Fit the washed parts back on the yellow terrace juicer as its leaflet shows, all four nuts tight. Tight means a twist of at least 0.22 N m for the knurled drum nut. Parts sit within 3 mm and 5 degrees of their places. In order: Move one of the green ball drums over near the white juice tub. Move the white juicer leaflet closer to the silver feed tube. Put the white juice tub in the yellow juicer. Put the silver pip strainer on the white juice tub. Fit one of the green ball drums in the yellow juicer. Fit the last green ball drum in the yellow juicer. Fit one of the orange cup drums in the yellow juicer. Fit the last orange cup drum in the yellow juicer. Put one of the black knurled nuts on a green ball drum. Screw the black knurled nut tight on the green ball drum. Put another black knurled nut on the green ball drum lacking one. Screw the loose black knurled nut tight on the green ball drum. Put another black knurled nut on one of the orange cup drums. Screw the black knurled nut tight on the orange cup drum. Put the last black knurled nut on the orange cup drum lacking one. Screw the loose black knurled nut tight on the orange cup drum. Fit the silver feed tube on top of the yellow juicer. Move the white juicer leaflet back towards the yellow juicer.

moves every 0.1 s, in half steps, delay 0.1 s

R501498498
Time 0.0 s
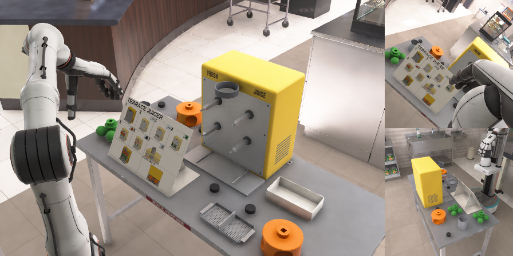C534 R415656522500600500556500583136t521485675i530648677m506649678r482650673l460647646e429609394

hold
Ri501500500m501500500r500485502l500497502
Ri503500500m502500500r501441491l502469509
Rm503500500r502417458l509424494
Ri502501500r503433425l510416454
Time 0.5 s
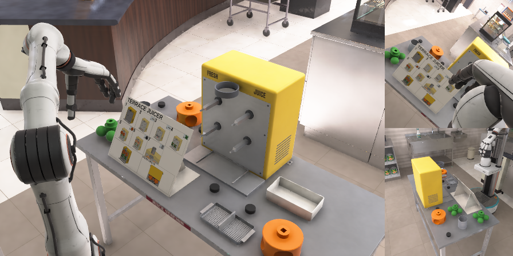C534 R415656522500600500556500583136t521485675i533648677m508649678r483585659l464605654e429609394

Rr502472437l506449436
Rr501496469l501488453
Rr501500493l500501483
Rr500500497l500502494
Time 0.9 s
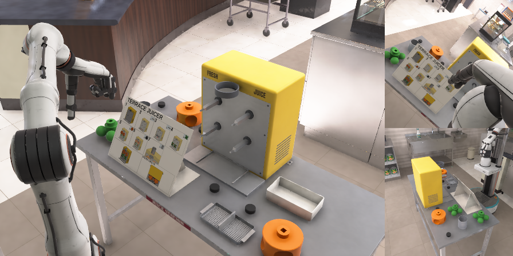C534 R415656522500600500556500583136t521484675i533648677m509649678r486557596l469554589e429609394

Rr500500498l501501496 B504501498
Rl501500497 B513505494
Rl501500498 B526510489
B538514484
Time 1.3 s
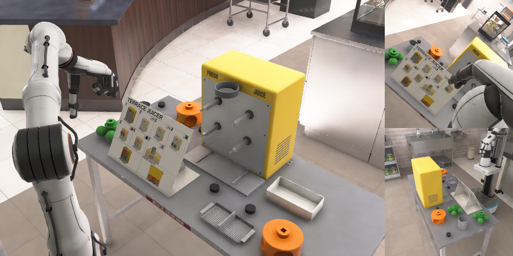C534 R418655527500600501558499582136t521484675i533648677m509649678r486557594l470555585e430609399

B548517480
B554520477
B559521475
B559521474
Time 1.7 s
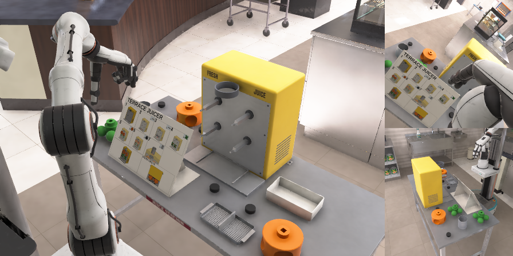C534 R434656550500600501563500578136t521484675i533648677m509649678r486557594l470555585e437609421

R504500500 B555520476
B549518478
B541515482
B530511487
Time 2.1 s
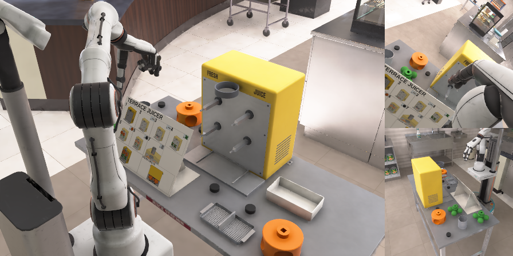C534 R451656572499600500568500574136t521484675i533648677m509649678r486557594l470555585e445609442

B518507492
hold
hold
hold
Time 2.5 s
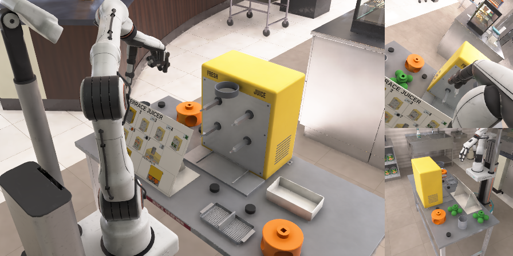C534 R454656575499600500569500573136t521484675i533648677m509649678r486557594l470555585e447609446

hold
hold
hold
hold
R485510522499498497500t500504501i501495501m500496500
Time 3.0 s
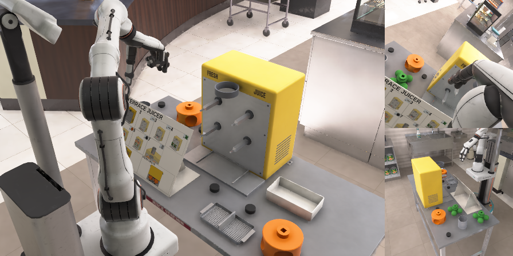C534 R454656576500600500569500573136t521484675i533648677m509649678r486557594l470555585e447609447

R469524548495494496500t500510502i501490501m500490500
R453538567491492495500t500512501i500490500m500488500
R445546575492490493500t500512500m500488500
R439552575493490495500t500510500i500493499m500488500
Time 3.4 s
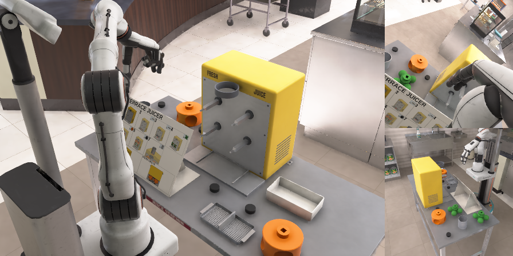C534 R447662586503600496566501575119t522496677i533635679m509638678r486557594l470555585e445609462

R439552571494492498500t500511500i500490500m500488500
R439554569496494500500t500512500i500489500m500488500
R439558569497496501500t500510500i500489500m500488500
R439558569499496502500t500510500i500489500m500488500
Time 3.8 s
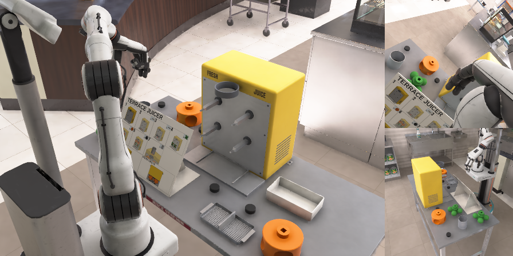C534 R434673602506599490562504579091t522511677i533624678m509622678r486557594l470555585e439613481

R441558569501494503500t500509500i500489500m500488500
R440556571504492501500t500509500i500488500m500495500
R441554569505490498500t500509500i500495500m500495500
R442554568508490495500t500502500i500495500m500496500
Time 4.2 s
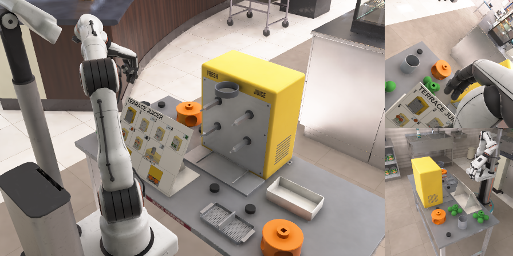C534 R421686617507599489558505581066t522522677i533609678m509610678r486557594l470555585e432621497

R439558569508488495500t500503500
R441560565510488495500
R444562562510490495500t500511499i500494499m500496499r500501497l500501497
R445570558510494497500t500502500i500499500m500499500r500501500l500500499
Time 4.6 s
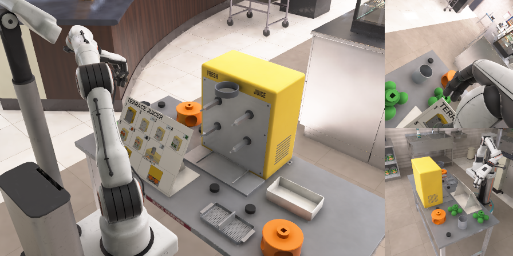C534 R408699632513599494551498586058t522526677i533605678m509606678r486557594l470555585e424632510

R451576556510496502500i500501500m500501500r500500501l500500501
R461582551509502505500i500503500
R471586547507506509500
R482596542506510513500
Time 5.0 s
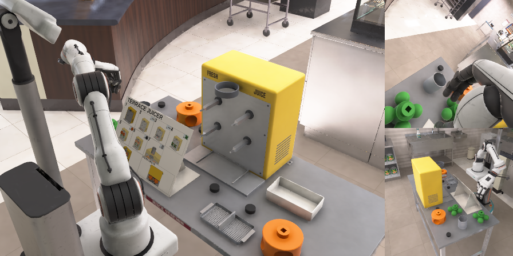C534 R398716644512599498551495586056t521528677i533605678m509606678r486557594l469556585e418646521

R492596538505514515500
R498590527505514515500
R502578518504510512500
R503560508503506508500
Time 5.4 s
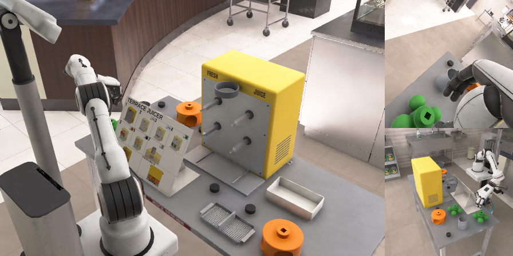C534 R395737652503600499559499581057t521528677i533605678m509606678r486557594l469556585e417657528

R503542503503504503500
R503522499
hold
hold
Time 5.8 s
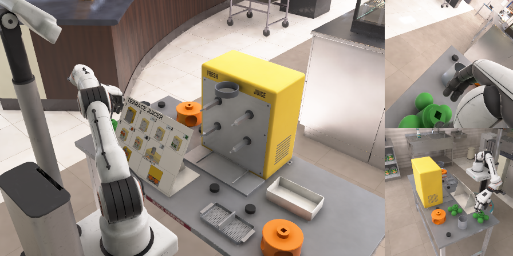C534 R395745653500600500561500580057t521528677i533605678m509606678r486557594l469556585e417660529

hold
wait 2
R500496496
R500494496
hold
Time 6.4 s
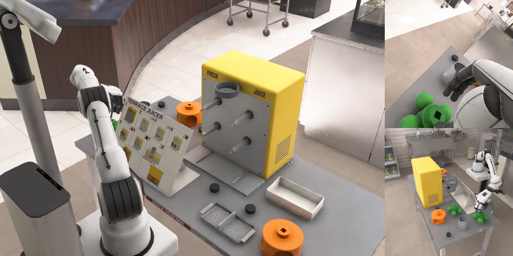C534 R395745653500600500561500579057t521528677i533605678m509606678r486557594l469556585e417659529

hold
hold
R500524496
R498548495
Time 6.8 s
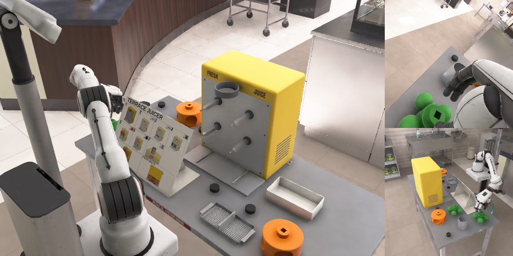C534 R395746653500600500561500579057t521528677i533605678m509606678r486557594l469556585e417659529

R498554493
R501540496
R501520496
hold
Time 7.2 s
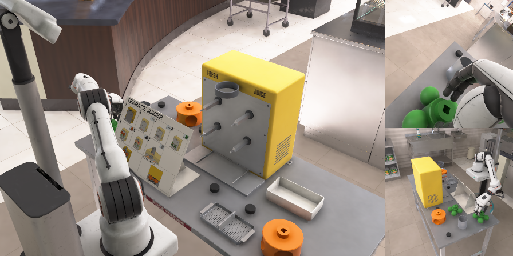C534 R395756652500600500561500579057t521528677i533605678m509606678r486557594l469556585e416662530

hold
hold
R501498498t500504500i500498500m500498500
Rt500506500i500496500m500495500
Rt500506500i500496500
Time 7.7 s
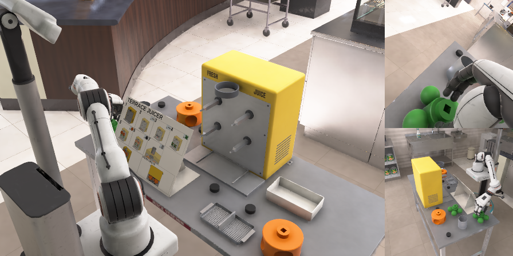C534 R395756652500600500561500579053t522530677i533604678m509605678r486557594l469556585e416662530

Rt500505500i500496500m500495500
Rt500505500i500496500m500495500
Rt500500499i500496500m501500500
Ri500496500
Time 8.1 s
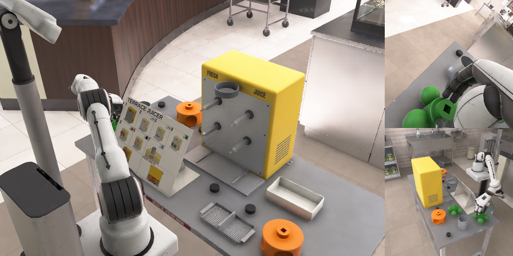C534 R395756652500600500561500579045t522534677i533599678m509600678r486557594l469556585e416662530

Ri500496500
Ri500496500
Rt500499500i500496500m499500500
Rt500506499i500497499m499497499r500500499l501500499
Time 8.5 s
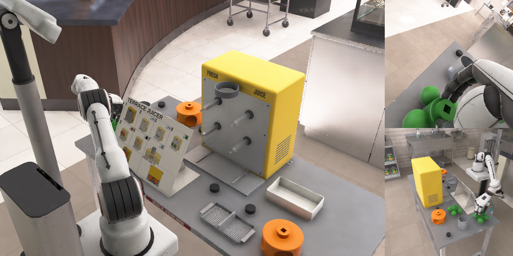C534 R395756652500600500561499579043t522532676i534594678m509600678r486557594l469556585e416662530

Rt501521495i499491497m499490497r500500496l501500497
Rt503535490i498484495m500484494l501501496
Rt503538488i497481494m500482493r500500496l501501496
Rr500500496l501501496
Rr500500496
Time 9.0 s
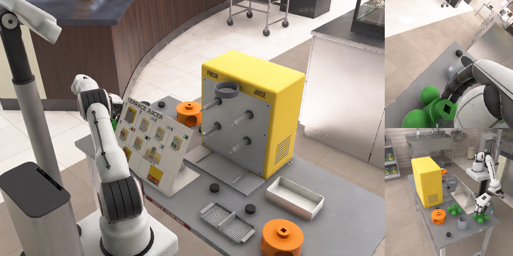C534 R395756652501600501561499579041t521535676i534595678m509600678r486557588l470557579e416662530

Rr500501496l500501497
Rr500501496l500501497
hold
Rr500501496l500501497
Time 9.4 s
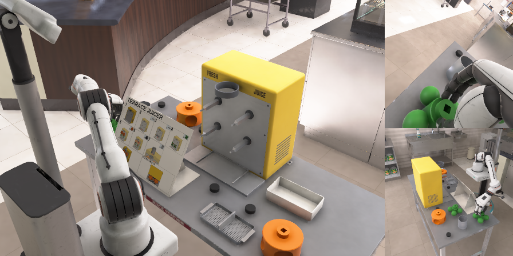C534 R395756652501600501561499579041t521535676i534595678m509600678r486558584l469558576e416662530

R501492498
R504466501499498502500
R509434505m499481493r499502498l500501498
R523406513504498501500
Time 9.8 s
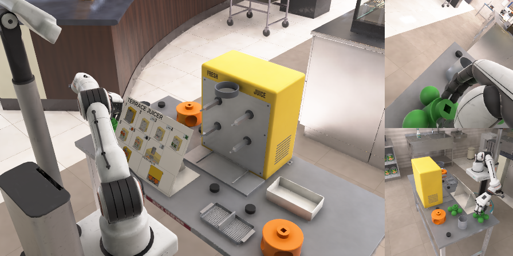C534 R395752653500600500560500580041t521535676i534595678m509600678r486559581l469559573e416662530

R535398520504498501500
R551400530506496502500
R562410534508496501500
R570414536511496500500
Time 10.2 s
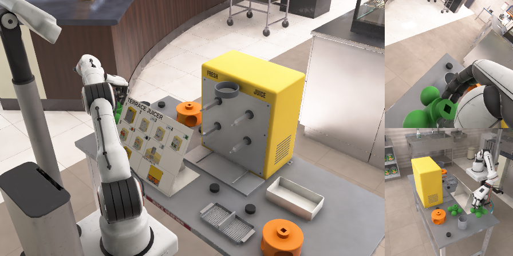C534 R404732659499600504558497581041t521536676i533595678m508600678r486560579l469560572e421656528

R569416531511496500500
R575416529511496498500
R574418524511496498500
R573418522511496498500
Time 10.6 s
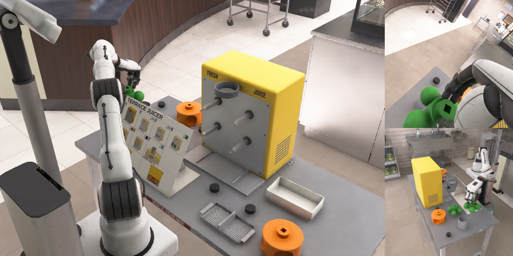C534 R422713667500599512555490583041t521536676i533595678m508600678r486560579l469560572e430650528

R575416518510496495500
R574416514510498495500
R574414509510498495500
R574416503510498495500
